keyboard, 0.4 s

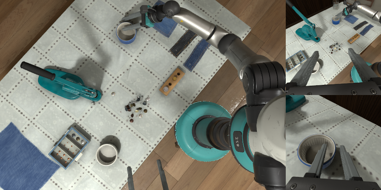R -73 1018 435, -83 56 -2, -2 0 100, 35. L 9 738 -137, -16 63 76, 97 -3 23, 80. Camera 1805, 0 99 11, 100 0 0

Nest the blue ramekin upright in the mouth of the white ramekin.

R> d1 x35
